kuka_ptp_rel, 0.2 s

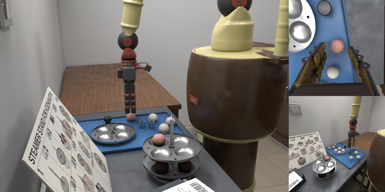R joints 23 19 48 102 1 11 -4, 417 -160 74, 0 0 -100, -34 -94 0, 54. Torso joints 362. Camera 799 912 490, -37 -88 -31, -92 39 -2

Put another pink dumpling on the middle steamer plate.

PTP_REL {A1 0.01, A2 1.82, A3 0.60, A4 -1.32, A5 0.11, A6 -1.08, A7 -0.13}
